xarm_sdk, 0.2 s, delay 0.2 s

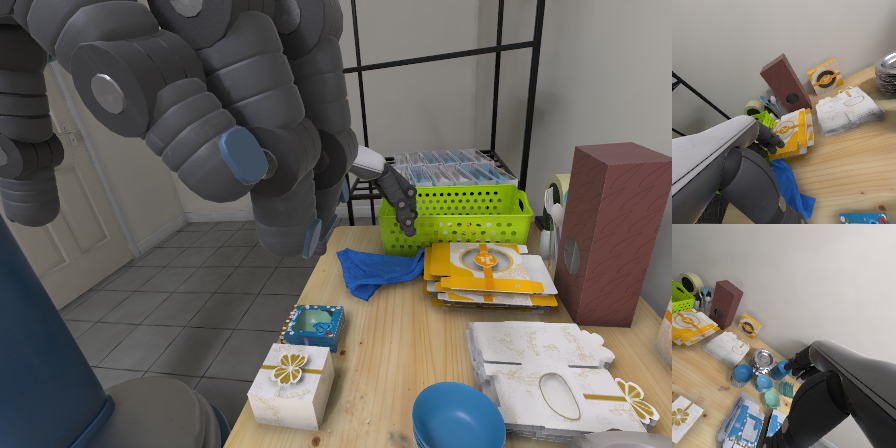R 738 -259 1106, 0 0 -100, 100 0 0, 136, tips 21 -15 175, 30 148 177, 6 149 178, -18 150 173, -40 147 146. L 763 111 890, 5 0 -100, -93 -37 -5, 133, tips 21 11 176, 30 -144 178, 6 -144 178, -18 -145 173, -39 -142 149. Camera 863 -388 1145, -26 88 -41, 97 22 -13
right.set_servo_cartesian([738.2, -259.3, 1106.2, -179.9, 0.0, 90.0])
right.set_gripper_position(850)
right.move_thumb(21.3, -15.4, 175.3)
right.move_index(29.9, 148.5, 177.0)
right.move_middle(5.7, 149.2, 177.9)
right.move_ring(-17.8, 149.7, 172.7)
right.move_little(-39.9, 147.0, 145.9)
left.set_servo_cartesian([763.2, 111.3, 889.9, -177.2, -1.0, -68.4])
left.set_gripper_position(831)
left.move_thumb(21.3, 10.5, 176.4)
left.move_index(29.6, -143.9, 177.9)
left.move_middle(5.8, -144.0, 177.6)
left.move_ring(-18.1, -144.8, 172.9)
left.move_little(-39.0, -142.0, 148.6)

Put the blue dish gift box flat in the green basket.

right.set_servo_cartesian([738.4, -259.3, 1106.2, -179.9, 0.1, 90.0])
right.move_thumb(21.2, -15.4, 175.3)
right.move_middle(5.6, 149.1, 178.0)
left.set_servo_cartesian([713.0, 48.3, 871.9, -179.4, 1.5, -85.6])
left.set_gripper_position(829)
left.move_thumb(21.3, 10.1, 176.5)
left.move_index(29.5, -143.1, 177.9)
left.move_middle(5.7, -143.8, 177.6)
left.move_ring(-18.1, -144.9, 172.9)
left.move_little(-39.4, -144.1, 147.9)
